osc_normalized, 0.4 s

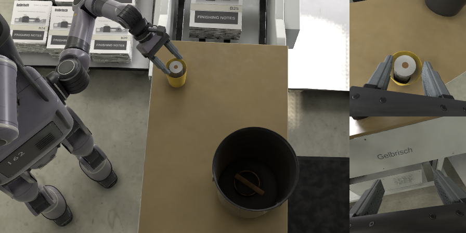R 296 -323 1161, 65 59 -47, 67 -74 0, 94. L 225 525 1198, 75 15 -65, 18 -98 -1, 55. Camera 838 98 2827, -27 18 -94, 65 75 -4

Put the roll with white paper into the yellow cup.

[0.000, 0.000, 0.000, 0.000, 0.000, 0.000, -1.00, -0.174, -0.031, 0.359, 0.000, 0.000, 0.000, -1.00]
